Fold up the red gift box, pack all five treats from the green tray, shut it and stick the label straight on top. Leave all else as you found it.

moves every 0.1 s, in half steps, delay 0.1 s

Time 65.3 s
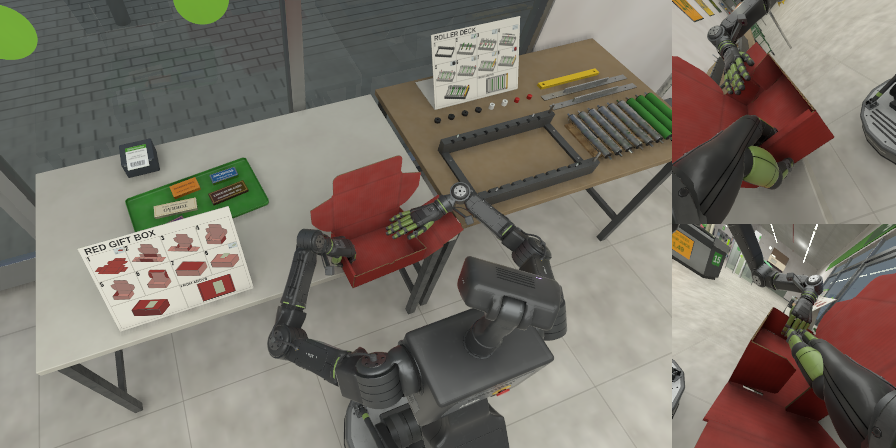C557 R573819451466591475414460469029t549605575i527643597m504654602r483642601l460622585e656790417 L513823426500600500408500460003t516459621i520441624m503441625r487440621l472441609e474796350

R506390478526496478500t505500499l500500501
R502398478524496478500t504499500l500500501
R500436486514498486500
R500476494
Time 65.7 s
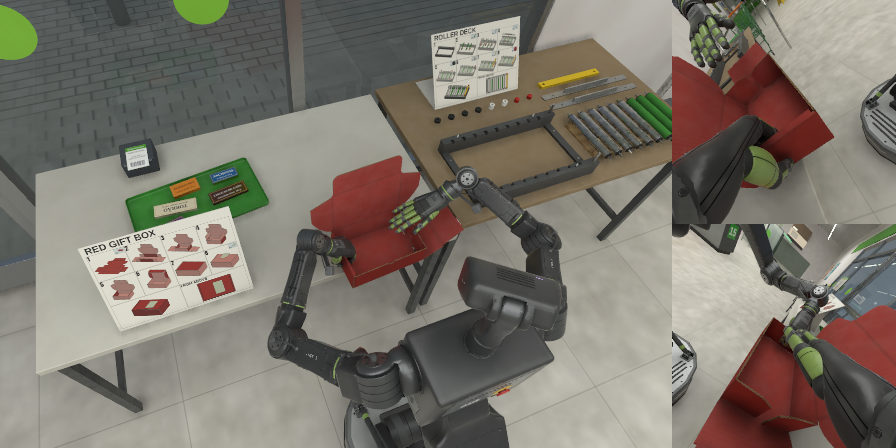C557 R574797448481598491411479460029t555604574i527643597m504654602r483642601l460622585e660779422 L513823426500600500408500460003t516459621i520441624m503441625r487440622l472441609e474796350

R500496498500498500500t502499500l500501500
hold
Rt499500500 Lt504470483m501513494r500500501l500502500
Rt499500500r499504495
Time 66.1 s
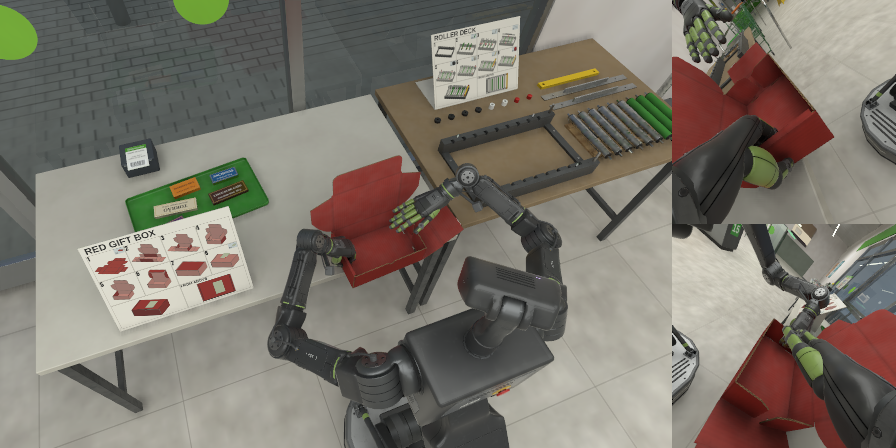C557 R574796447481598491411480460030t557603575i527643597m504654602r483642601l460623585e660777422 L513823426500600500408500460003t516459621i520441624m503441625r487440622l472441609e474796350

Rt509493504i499496506m500498503l500500499
Rt523468520i498489512m500490509r500498502l501499501 Lr500503499l500502499
Rt514438538i496474522m500471519r503484513l503495506
Rt480415545i496472520m500466518r504475518l507491510
Rt442415530i497480512m500469511r504474514l510485514
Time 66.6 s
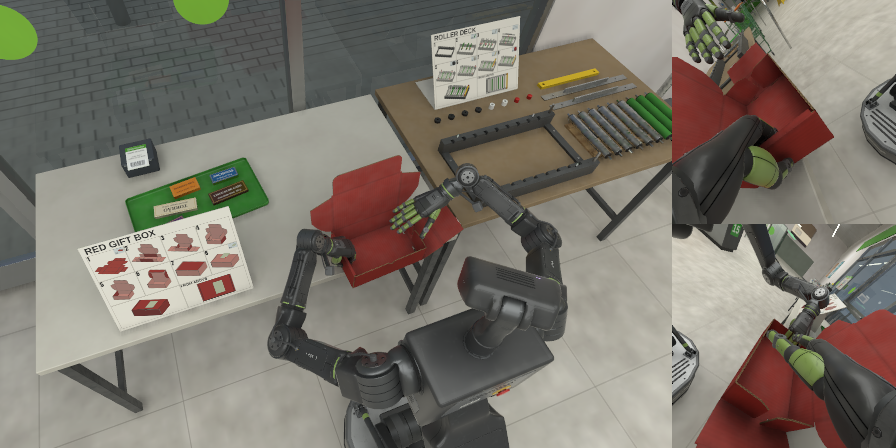C557 R574796447481598491411479460046t576575593i525631610m504641613r483637607l461622587e660777422 L513823426500600500408500460003t516459621i520441624m503441625r487440622l472442609e474796350

Rt447443512i498486507m500480505r502482507l507489509
Rt471472499m500489502l504494505
Rt493489497r500495501l502496503
R494498496502504500500t494505500i500494502m500493501r500490501l502494504 Lt503473485i500515494r500501500l501501500
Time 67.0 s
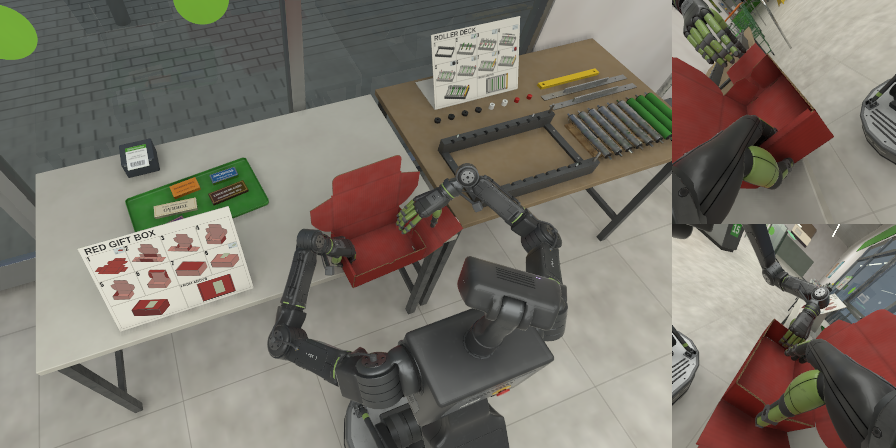C557 R574796447481598491411479460096t521492624i521607624m504608625r487611621l471606601e659777422 L513823426500600500408500460003t516459621i520441624m503441625r487441622l472442609e474796350

R466496476504524498500t494515501i500484501m500488500r500485501l502490506e508496498 L500510502496498498500t502478489i501512496m502511495r500500501
R434494454506544496500t495515501m500488500r500488500e508496498 L500510504492498498500t501482492i501509497m502510496r500499501
R416492440506552498500t498512500i500490500m500489500r500489500l500490504 L500512506490498496500t500484493i500507497m501509496l499500500
R412494434506554500500t500510500i500490500m500488500r500489500l500489503 L500512506490498496500t499486495i499506498m500508497r501506498
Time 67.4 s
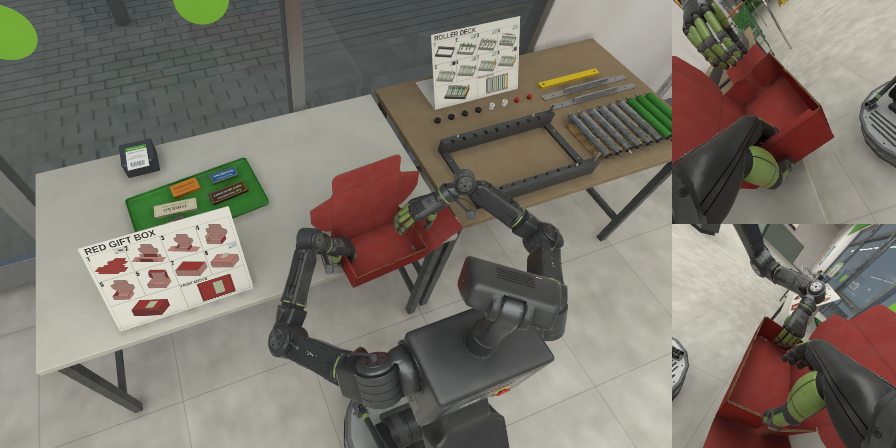C557 R567796443482598497405482475076t515502625i521591626m504596625r487596622l473596606e661777422 L513823427501600498408500460003t517460621i521441625m504441625r487440623l473442609e475795351

R412494434508556498500t500511500i500488500m500488500r500488500l500487502 L502512506490500496500t499488495m500507497
R412492436508556498500t500511500m500488500r500488500l500491500 L502514506492500496500t498489496i500504499m500506498r500505498l501501500
R410488438508554500500t500509500i500489500m500488500r500488500 L500514504494498498500r500502499
R408486440508554500500t500502500i500495500m500495500r500495500l499501499 Lt498489496
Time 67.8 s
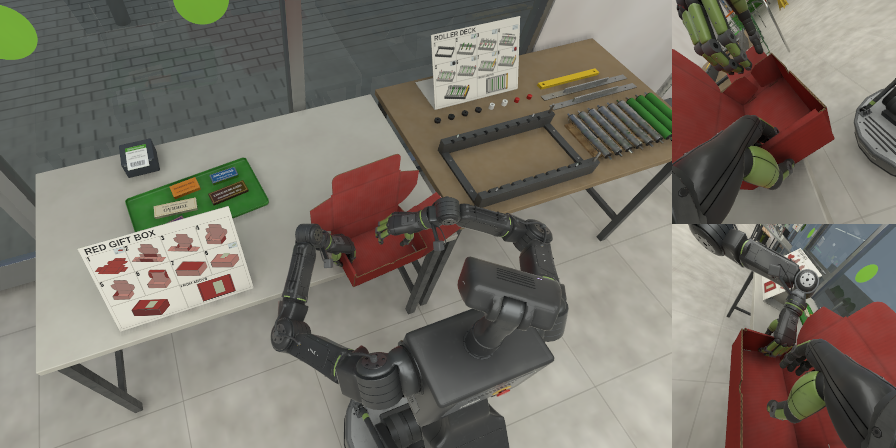C557 R547795428486599510403485518047t515517625i521578626m504580626r487580622l473579610e644777427 L514823428504599491409500460004t517462622i521442624m504443624r487443622l472442609e476794355

R406486438508556500500t500502500i500494500m500495500r500495500l499498499 Lr500501500
R408494440506556498500t500503500i500494500m500495500r500494500l500497500 Lt498489496r500501500
R422526450506548498500t500505500i500494500l500496500
R440558462506536498500t500505500i500494500m500495500r500494500l500495500 Lt498490496i500503499
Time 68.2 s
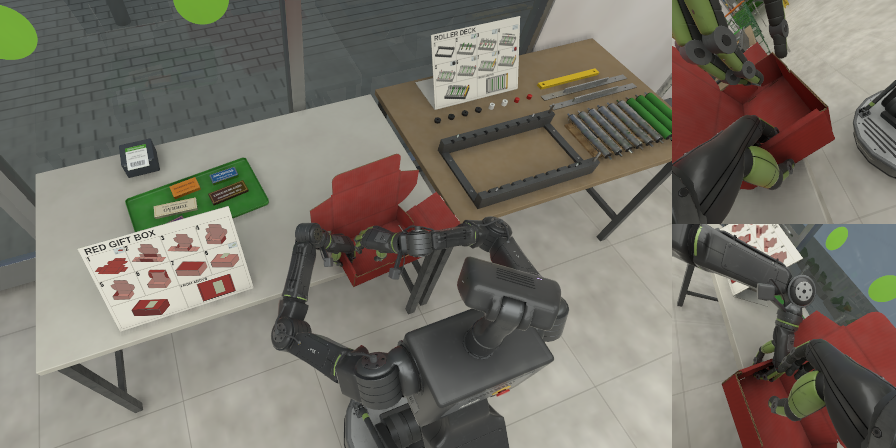C557 R530793418492598518415484550038t515519625i521571626m504573626r487573622l472577609e620777427 L514823428504599490409500459004t517462622i521442624m504443624r487442622l473443609e476794355

R468548478504518500500t500506500i500494500m500495500r500494500
Rt500506500i500494500m500495500r500494500l500495500 Lt498490497
Rt500506500i500494500m500494500r500494500l500495500
R502498500500500500500t500506500i500494500m500494500r500494500l500495500
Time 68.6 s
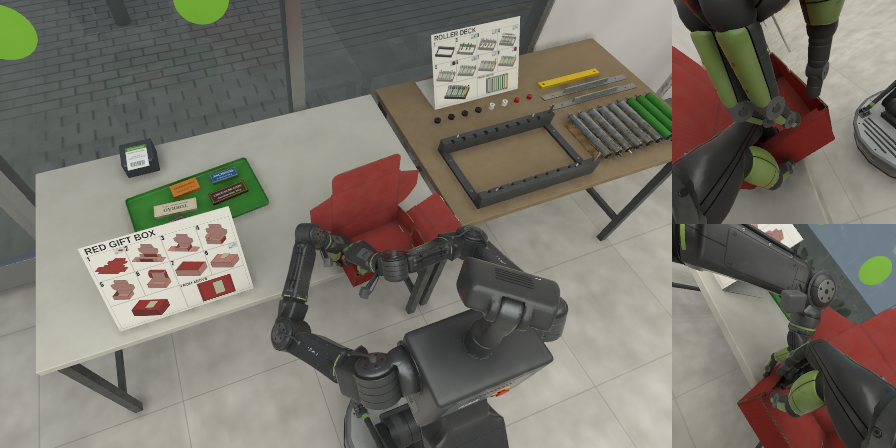C557 R521801413496597522424483563022t515527625i521562626m504566626r487565622l472571609e607781422 L514823428504599490409500459004t517462622i522442624m504443624r487442622l473443609e476794355

Rt500506500i500494500m500494500r500494500l500495500
Rt500506500i500493500m500494500r500494500l500495500
R502500500t500506500i500493500m500494500r500494500l500495500
Rt500506499i500494499m500494499r500494500l500495500
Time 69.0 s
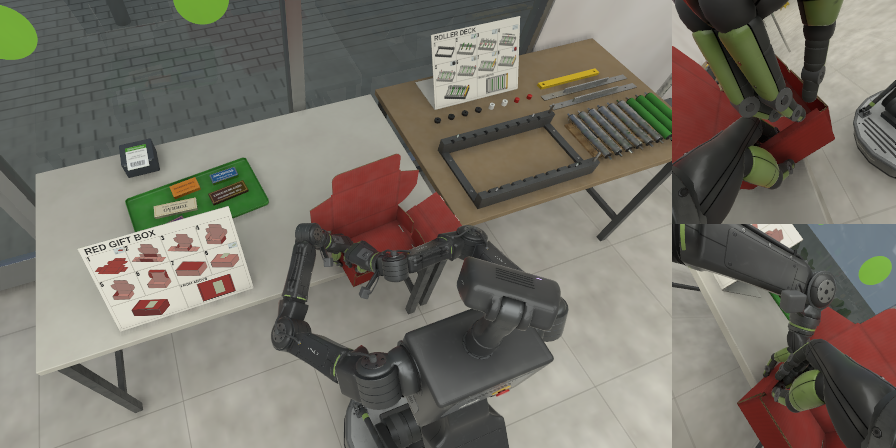C557 R521801413496597522424483563009t515533625i521556626m504559626r487558622l472565609e607781422 L514823428504599490409500459004t517462622i522442624m504443624r487443622l473443609e476794355

Rt500506499m500494499r500495500l500495500
R490498504500502500500t500506500m500495500l500495500 L490510504500502500500
R472498512500506500500l500495500 L474510510500504500500
R456496518500508500500t500503499i500498499m499500500l501494500 L458508514500506500500t499489496i499502500r500500501
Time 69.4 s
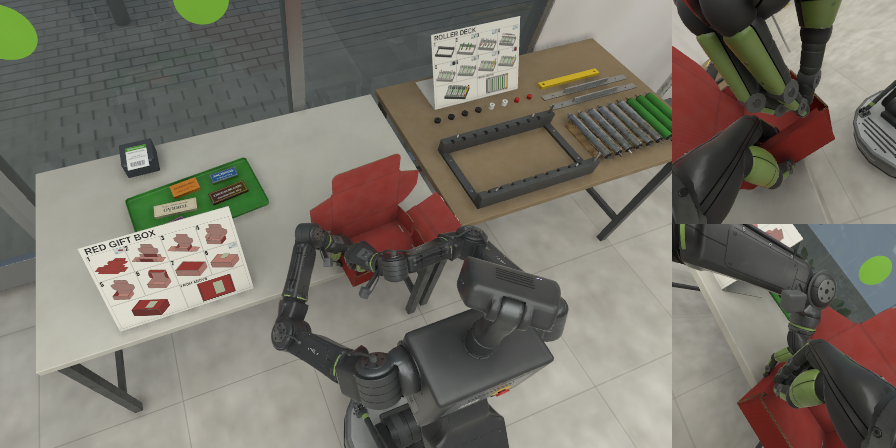C557 R521801413496597522425483563000t515540625i521551625m504552625r487552622l472559609e606781422 L513824428504599490408500460004t516462622i522442624m504443625r487442622l473443609e476794355

R450498518500508500500t501507497i499495498m500498499e462478492 L452508514498508500500
R450498514500508500500t501512495i499492497m500497498e462464496 L452508514498508500500
R452498514500508500500t502515494i499491497m500496498l500499500e462458496 L452510514500508500500i500504499r500503499
R464498512500506502500e472468496 L464508510500506500500
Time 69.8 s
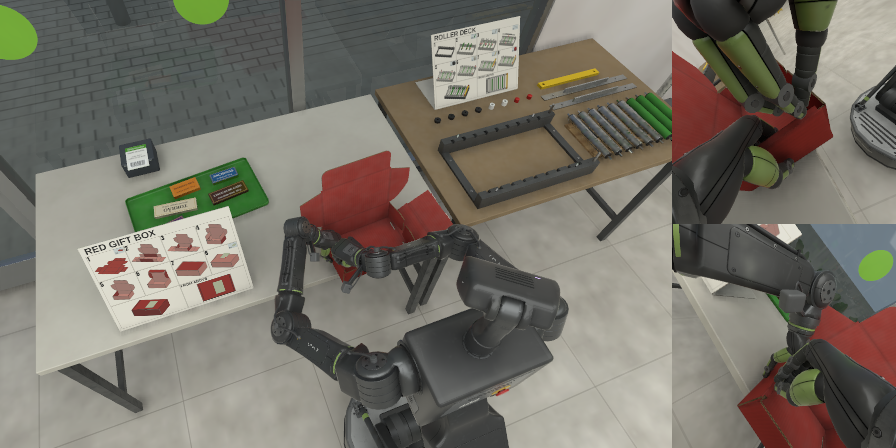C557 R510802417498598522428483568000t515542624i521551625m504550625r487551622l473553609e598776420 L504824432504599490406500465004t517461622i521440625m504442625r487442623l473443609e476790359

R484498506t502513495 L482508504
hold
hold
hold
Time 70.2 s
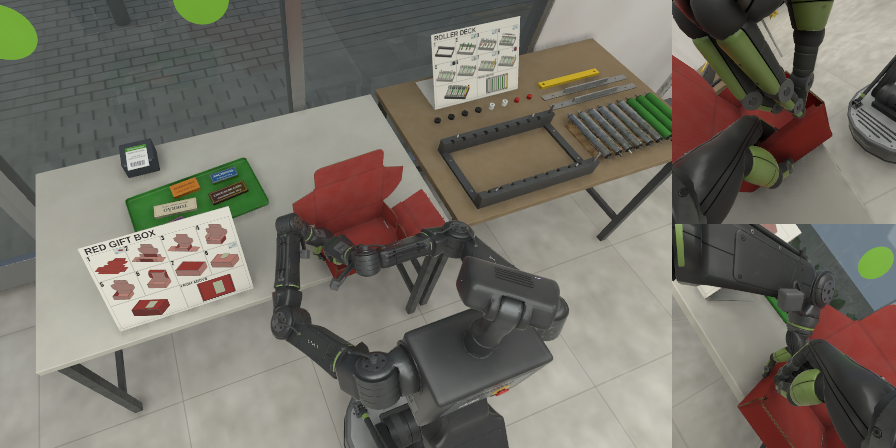C557 R505801418498598522430483570000t514544623i521551626m503549624r487551622l472553609e594772419 L499824433504599490405500468004t517461622i521440625m504442625r487443623l473443609e476788361

L500508498
hold
R504498500
hold
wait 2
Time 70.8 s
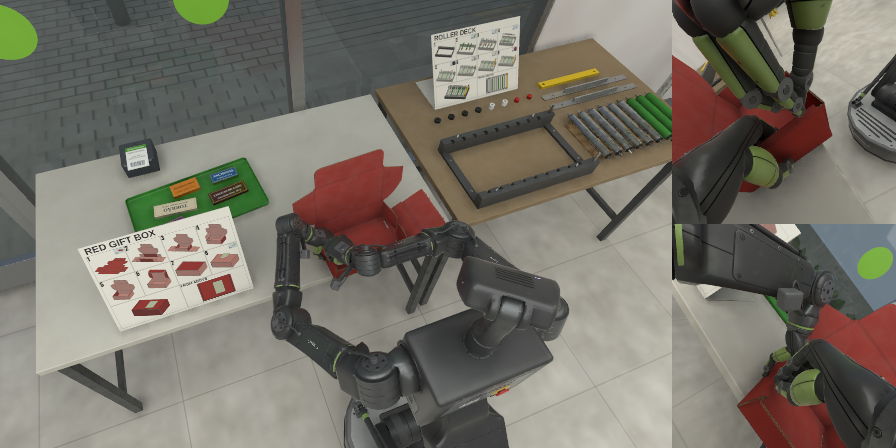C557 R506801418498598522430483570000t514544623i521551626m503549624r487551622l472553609e594772420 L499824433504599490405500468004t517460622i521440625m504442625r487443623l473443609e476788361

R506504508500496500500
R512508514500490500500e524490516
R514508518500486500500e534484522
R512506518500488500500e530488518
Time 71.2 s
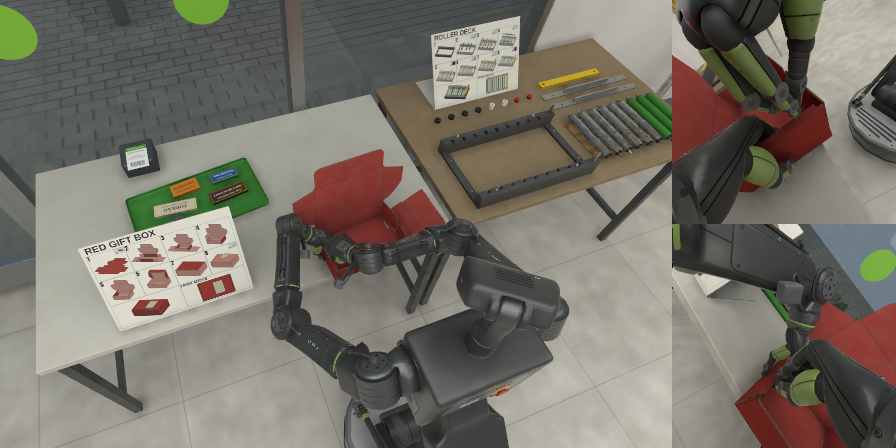C557 R507803420497598522427483566000t514544623i521551626m503549624r487551622l473553609e597771421 L499824433504599490405500468004t517461622i521440625m504442625r487443623l473443609e476788361

R508512510e516498508
R502518502500498500500
R498520498
R500522498
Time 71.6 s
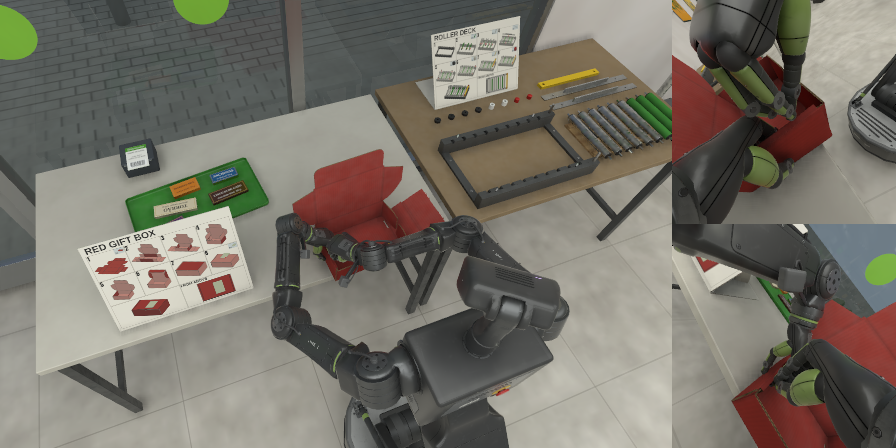C557 R508805423496597522424483563000t514543624i521550626m503549624r487551622l473553609e601770423 L499824433504599490405500468004t517460622i521440625m504442625r487443623l473443609e476788361

R502530498
R504536498
R504536498m501498499
hold
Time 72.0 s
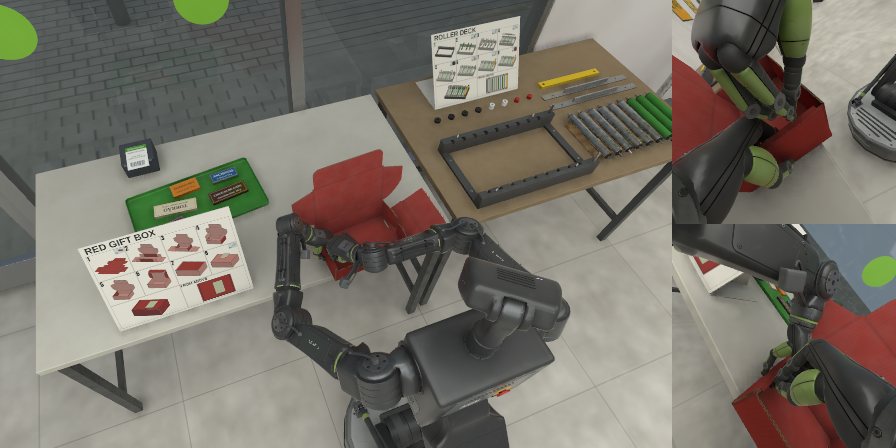C557 R507806422494597523425480563000t514543624i521550625m503549624r487551622l473553609e601771423 L499824433503599490405500467004t516461622i521440625m504442625r487443623l473443609e476788361

hold
R504502500 Li500506498
R504474500
R500470500
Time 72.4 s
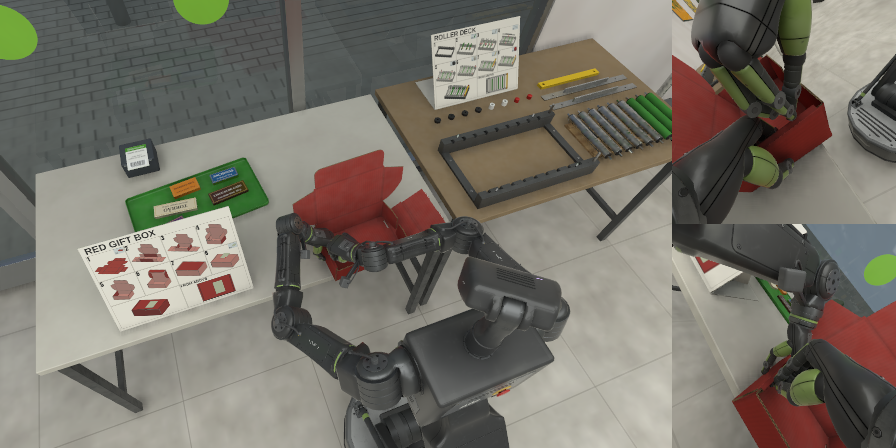C557 R508805422495598522424483563000t514543624i521551626m504550624r487551622l473553609e601771423 L499824433503599490405500468004t517460622i521440625m504442625r487443623l473443609e476788361

R502480498
hold
hold
R536466516500492502500t503516493i499490495m500496498e542480522 L502506498504496502500t499486494i499507497
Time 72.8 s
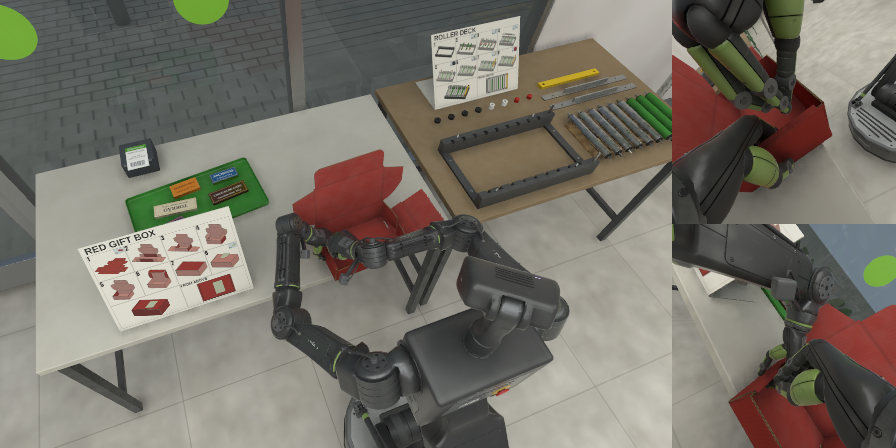C557 R508802422496598522424483563000t514543624i521551626m504550624r487551622l473553609e600769423 L499824433503599490405500468004t517460622i522440625m504442625r487443623l473443609e476788361

R574436536498484504500t503521490i498487494m500495497 L504504496506492502500t501475487i499513495m501509496r501503499l500501500
R600442556496472508500t503514494i499492496m500499499r500502500l500502500 L506504496508492504500t503469482i499517493m501512495r501504499
R608468566496462512500t502501499i500500499m500504500r500505500l500505500 L508504498508492504500t503469482i499517493l500502500
R610478568496456512500t502487501i501508499m500509500r500511500l500509500 L510502496508490504500
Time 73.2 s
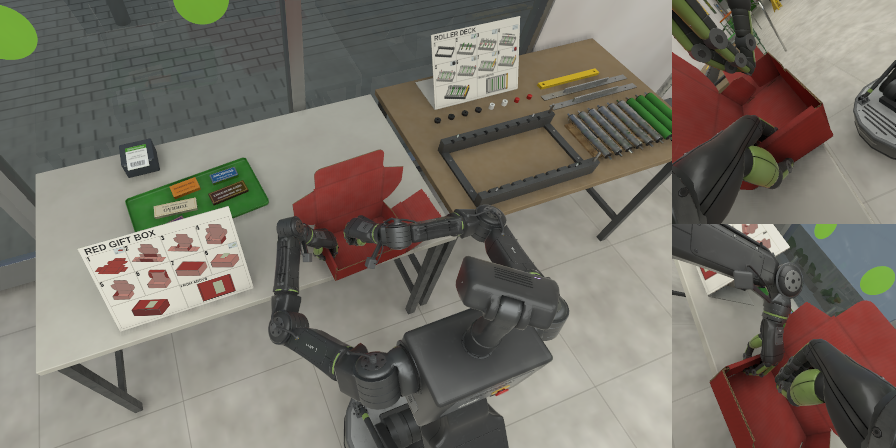C557 R523793431489598519416481551000t514545623i520552626m504550624r487552622l473554609e617766429 L499824433501600495407499463003t516459621i522441625m504442625r487442623l473443609e475789358

R608480568496454512500t501490502i500506500m500507501r500506500l500506500e656494494 L508502496508490502500r501506498
R604478566496454512500t501484501i500513500m500514501r501508499l500507500e640488482 L504502496506494500500t503469482m500513494l500502499
R602478566494456512500t500493501i500507501m500507501r500505500l500506500
R602480570494456514500t500489500i500511500m500511500r500510500l500512500
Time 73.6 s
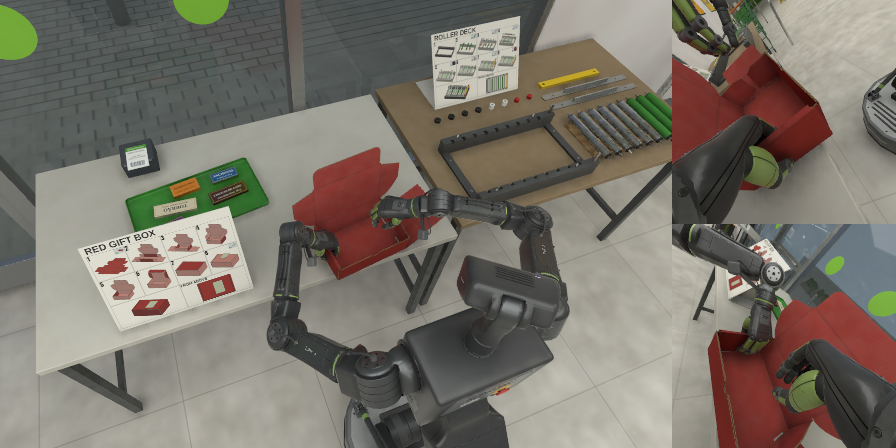C557 R545788445476596511406474522016t515531624i521562625m504563625r488562621l473563609e650765429 L500824433500600499409500459003t516459621i521441625m503442625r487442624l472444609e474791354

R602484574496456514500t500496500i500504500m500504500r500506500l500507500
R602482570496456514500t500491500i500509500m500509500r500510500l500510500
R600480564496456512500t500496500i500504500m500504500r500504500l500504500 Lt503468481i499517493r500504499l502501500
R602486560496460512500t500496500i500503500m500503500r500503500l500503500
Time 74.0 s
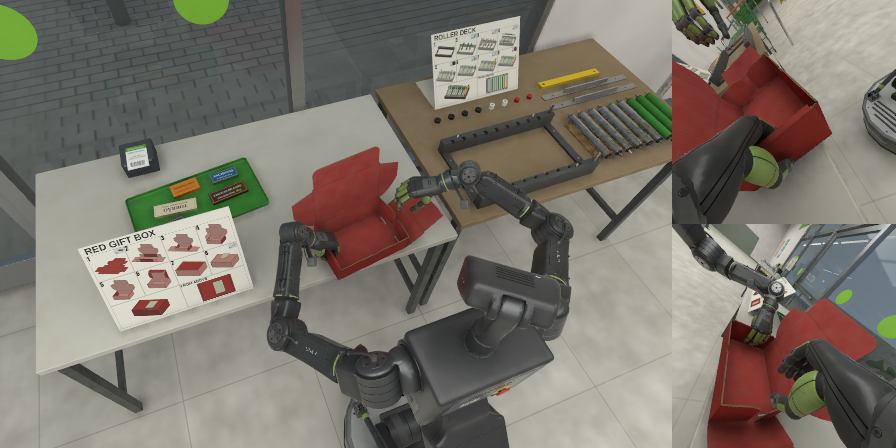C557 R566785459465594498407465492034t515523624i521571625m504572625r487572622l472575610e664767424 L500824433500600499409500459003t516459621i521441625m503442625r487443624l472444609e474791354

R604500554496466510500t500502500i500498500m500498500r500498500l500497500
R600530546496480508500 Lm502513494r500502499
R594560540r500498500
R588576538498500504500
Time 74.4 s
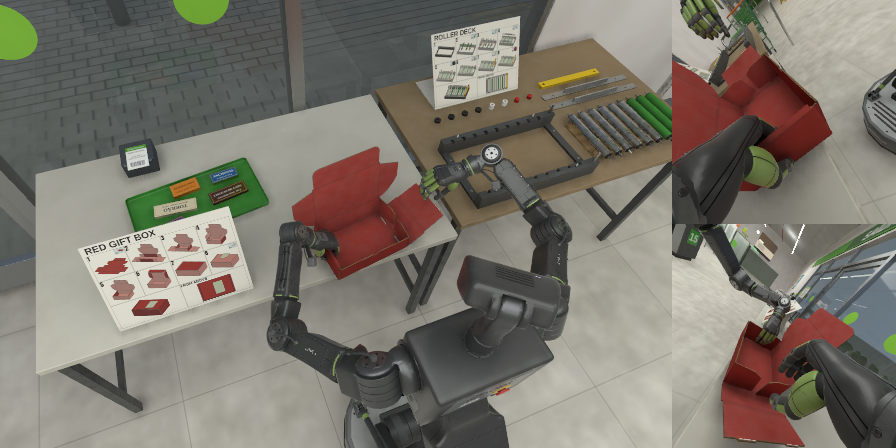C557 R588788470459590489413457475033t515523624i521571625m504571625r487572622l472573609e664769423 L500824433500600499409500459003t516459621i522441625m504442625r487442624l473444609e474791354

R576580536498500506500t500498500i500502500m500502500r500502500l500502500e498518496
R534598518494500514500e482534498
R492608496492498522500t500494500i500505500m500505500r500506500l500506500 Lr501503499l500501500
R470564484494496522500t500493500i500507500m500507500r500507500l500507500
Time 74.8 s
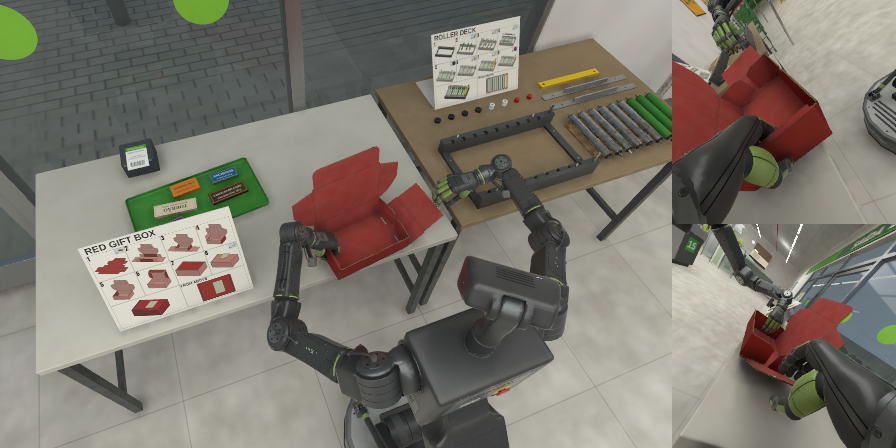C557 R599807476451586486417449477036t515522624i521572625m504573625r487573622l472575610e664775422 L500824433500600499409500459003t516459621i522441625m504442625r487442624l473444609e474792354

R466502484494494520500t500495500i500505500m500505500r500505500l500505500
R466474486494494520500t500490500i500510500m500510500r500509500l501507500
R468478488494496518500
R482486492496498510500
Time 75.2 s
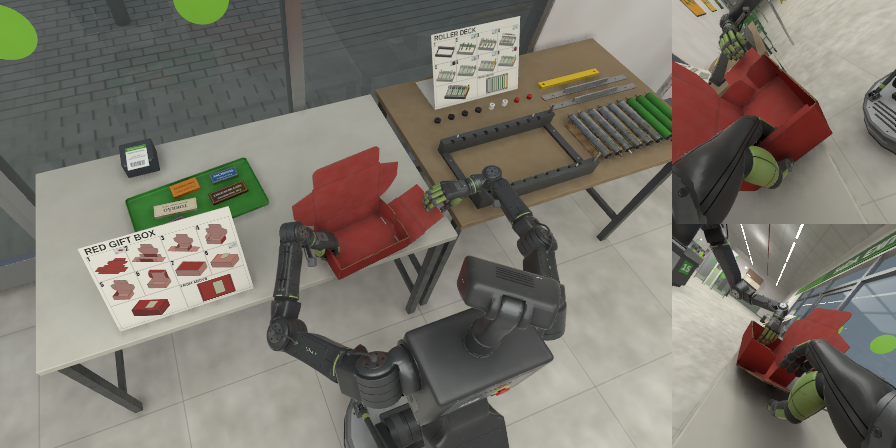C557 R592809473439576480427436476055t515512625i521582626m504582625r487582622l473584610e658782421 L500824433500600499409500459003t516459621i522441625m504442625r487442624l473444610e474792354

Rl500503500
Rr500501500
hold
hold
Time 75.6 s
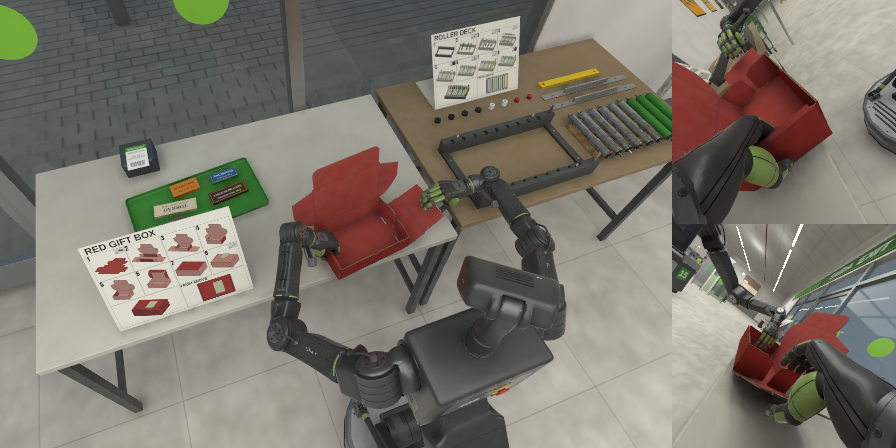C557 R590808473437575479429433477062t515508624i521585626m504586625r487586622l473588610e657782421 L500824433500600499409500459003t516459621i522441625m504442625r487442624l473444610e474792354

hold
R498498496
R496496496 Lt504468480m501514493r500504499l501502499
R498496496
hold
Lt503468481r500501499l501501500
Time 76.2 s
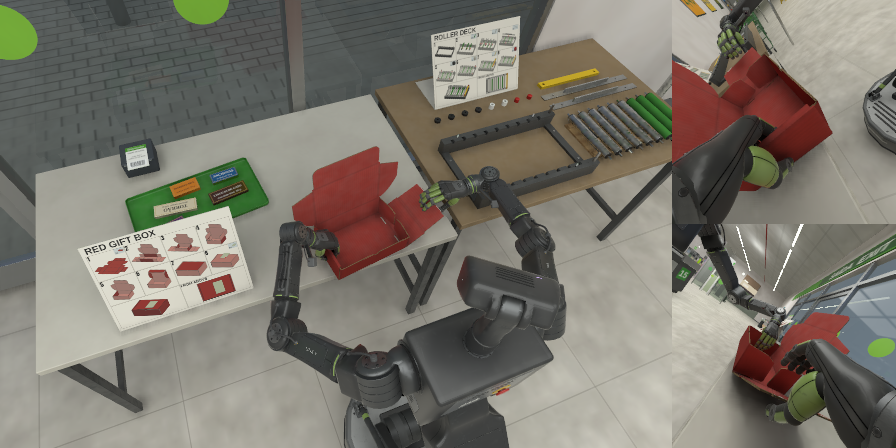C557 R590808472437575479429433477063t515508624i521585626m504586625r487586622l473588610e657783421 L500824433500600499409500459003t517459621i522441625m505442625r487443624l473444609e474792354

hold
R502496496t500505500i500495500m500495500r500495500l500491500 L490502494500502500500
R504494492502502498500 L472502486500506500500t503467480r501505498
R506492488502504494500t500512500i500488500m500488500r500488500l499492499 L456502480500510500500
R506492488502504494500t500507500i500493500m500492500r500493500l499498499 L452502478500512500500
